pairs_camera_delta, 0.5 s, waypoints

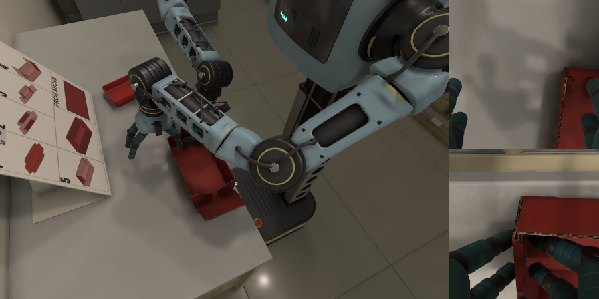R -104 -41 752, -36 64 68, 42 76 -49, 9, tips 19 -13 129, 19 12 128, -19 12 129, -19 -13 130. L -192 -16 679, -19 59 79, 89 -24 39, 112, tips 19 66 131, 19 -66 131, -19 -66 131, -19 66 131. Base. Camera 633, 3 -56 -83

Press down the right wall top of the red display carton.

R: position x=-1 y=+0 z=+0 grip=+1 thumb thumb_x=+0 thumb_y=+0 thumb_z=+0 index index_x=+0 index_y=+1 index_z=+0 middle middle_x=+0 middle_y=+0 middle_z=+0 ring ring_x=+0 ring_y=+1 ring_z=+0 | L: position x=+1 y=+7 z=+9 rotation rx=-2.4 ry=-1.6 rz=+1.0 thumb thumb_x=+0 thumb_y=+1 thumb_z=-1 index index_x=+0 index_y=+0 index_z=+0 middle middle_x=+0 middle_y=+0 middle_z=+0 ring ring_x=+0 ring_y=-1 ring_z=+0 | base forward=+0 left=+0 turn_left=+0.0
